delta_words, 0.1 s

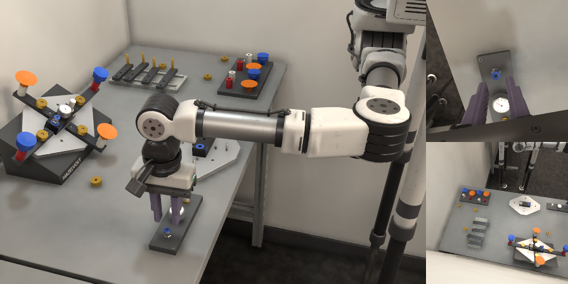R -95 649 704, 0 100 0, -97 0 24, 26. Base. Camera 1573, 0 56 83, 100 1 0

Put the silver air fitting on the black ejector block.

R down 4 near 1 cw 1
